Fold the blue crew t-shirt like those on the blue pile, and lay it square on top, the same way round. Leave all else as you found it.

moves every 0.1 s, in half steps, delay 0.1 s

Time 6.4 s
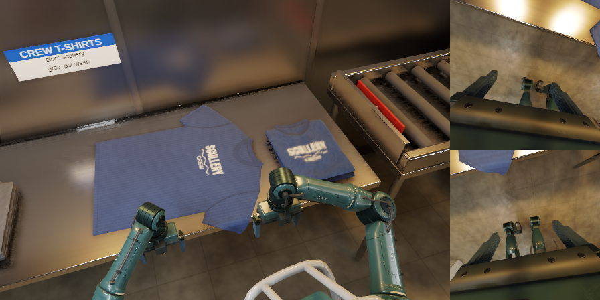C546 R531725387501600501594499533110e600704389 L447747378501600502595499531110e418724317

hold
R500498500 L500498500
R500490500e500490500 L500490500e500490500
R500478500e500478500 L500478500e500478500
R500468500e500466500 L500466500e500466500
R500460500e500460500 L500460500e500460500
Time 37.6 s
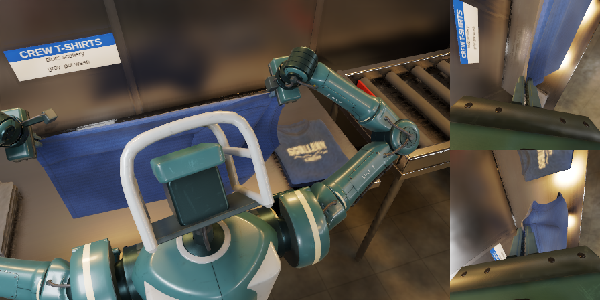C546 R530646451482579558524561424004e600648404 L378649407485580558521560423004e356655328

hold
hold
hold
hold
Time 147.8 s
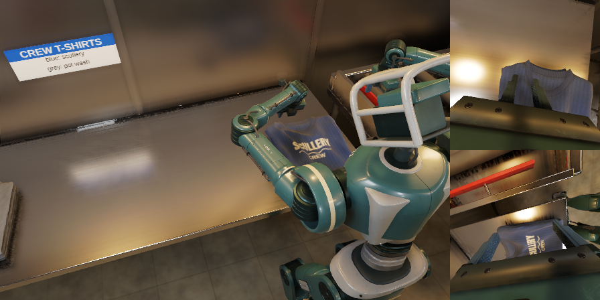C546 R638710517500600504525504403110e707667482 L556738532491589545598500519030e511685452

R506496487e510494490 L525458459494500499513e495470495
R505496485 L527458456494500499500e497468494
R505498485 L526462455494500499512
R505500485 L524464455494500499500
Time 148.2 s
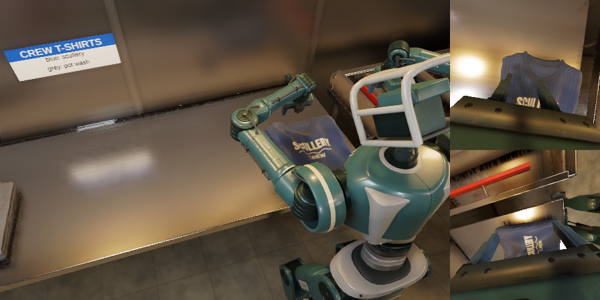C546 R639709514499600504525504403110e709666480 L561729524492591541598500519051e510679451

R505500485 L523466457494500499508
R507498484 L523470459491500498500
R509498484 L523470459489498498507
R507500484 L525472457489498498500
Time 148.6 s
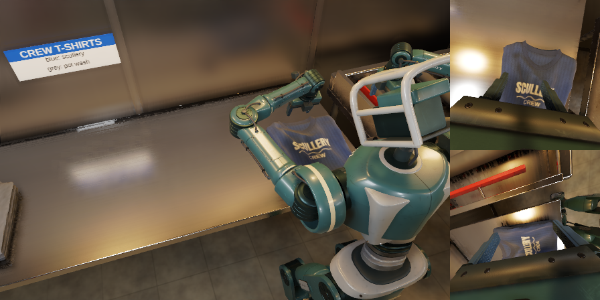C546 R640709511499600504525504403110e710667479 L566721514493593536598500519068e510675451

R507500482 L526472455489500498507
R505498481 L524472455489500498500
R505498483 L524474453487500498507e506478499
R505498483 L523476451487500498500
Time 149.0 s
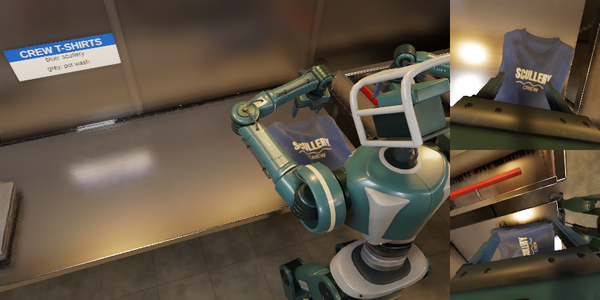C546 R642709507499600504525504403110e713668477 L571715505494595529598500520082e511672451

R507500482 L523480451489498498506
R507500482 L525482449489498498500
R507498482 L527480448489500498507
R507498480 L529480446489500498500
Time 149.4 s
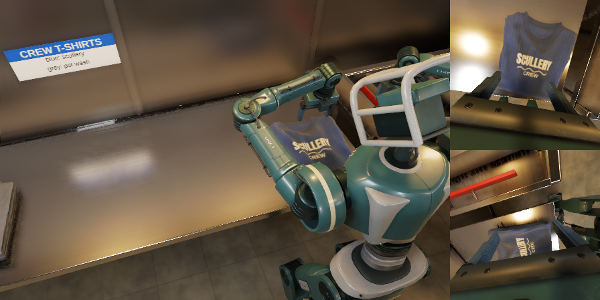C546 R643708504499600504525504403110e714668475 L576711494495598521598500521095e513668451

R507498482 L529482446489500498505
R507498482 L527486448489498498500
R505500483 L526490455489498498503
R503500485 L520492464491500498500
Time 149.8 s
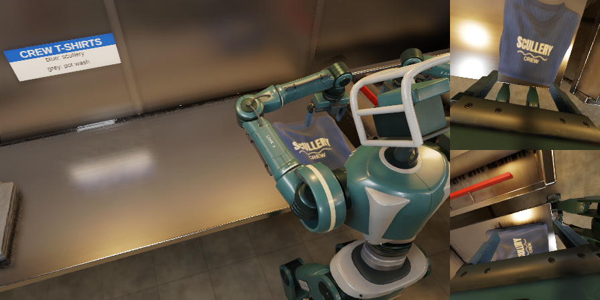C546 R644708500499600504525504403110e716669474 L582707482497599514598500521107e515666451

R501500492 L515494471494500499500e506488499
R499500496 L507496484
L503498495
hold
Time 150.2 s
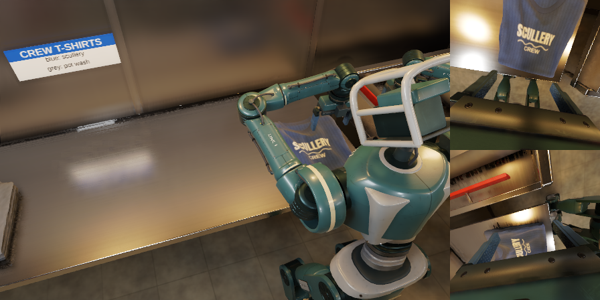C546 R645708497499600504525504403110e717669473 L585705476498599510598500522110e517664451

hold
hold
hold
hold
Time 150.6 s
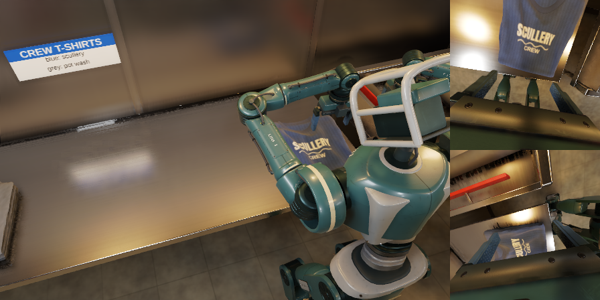C546 R645708497499600504525504403110e717669473 L586705476498599510598500522110e517664451

hold
hold
hold
hold
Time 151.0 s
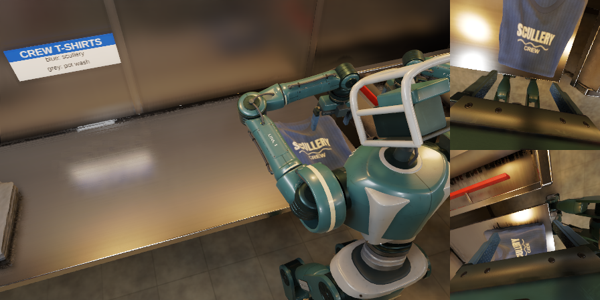C546 R645708497499600504525504403110e717669473 L586705476498599510598500522110e517664452

done
